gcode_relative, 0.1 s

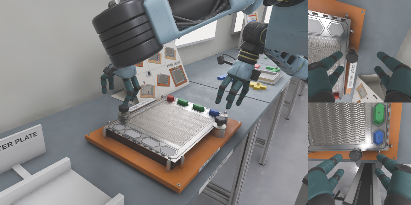R 220 55 145, 10 23 -97, 21 -96 -20, 70, tips 19 -43 131, 19 43 131, -19 42 131, -19 -44 131. L 466 324 141, 26 4 -97, 88 41 25, 71, tips 19 43 131, 19 -43 131, -19 -44 131, -19 42 131. Base. Camera -183 688 449, 71 -57 -41, -61 -79 4

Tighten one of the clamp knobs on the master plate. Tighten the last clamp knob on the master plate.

T1 G91 G1 X-0.1 Y-9.5 Z4.4 A1.6 B-0.7 C0.1 S70.2
T2 G91 G1 X-0.4 Y14.5 Z6.6 A0.7 B-3.4 C0.1 S69.8
